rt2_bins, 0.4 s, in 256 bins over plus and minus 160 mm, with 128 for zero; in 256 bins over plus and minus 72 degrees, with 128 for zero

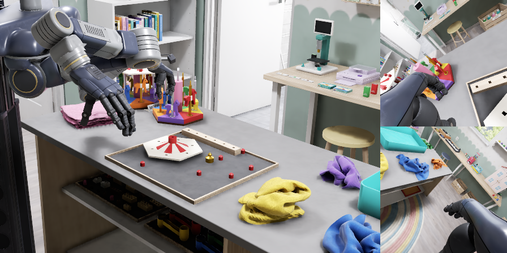R 297 -469 386, 2 0 -100, 94 -34 2, 96, tips 15 -12 123, 21 106 124, 4 106 125, -13 107 122, -28 104 102. L 364 420 183, 0 1 -100, -49 -87 0, 46, tips 15 -16 124, 23 -77 125, 6 -77 126, -10 -40 66, -22 -39 59. Base. Camera 502 -1612 816, -2 94 -35, 100 3 2

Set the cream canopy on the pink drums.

0 128 128 128 128 128 128 0 128 128 128 128 128 128 128 128 128 128 128 128 128 128 128 150 59 104 128 128 128 133 128 128 128 128 128 128 128 128 128 128 128 128 128 128 128 128 128 128
